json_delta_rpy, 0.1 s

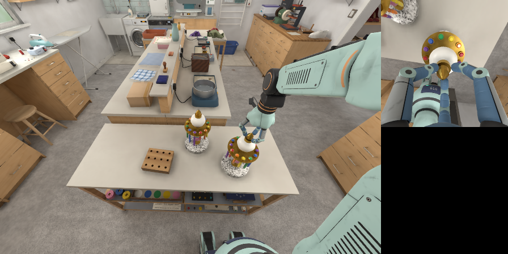R 406 -54 287, 0 0 -100, -38 -93 0, 31, tips 0 -22 146, 20 12 146, -21 13 147. Base. Camera 51 210 742, 66 0 -75, 0 -100 0

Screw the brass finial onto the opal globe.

{"arm": {"rotation": {"roll": 0.0, "pitch": 0.0, "yaw": 11.8}}}
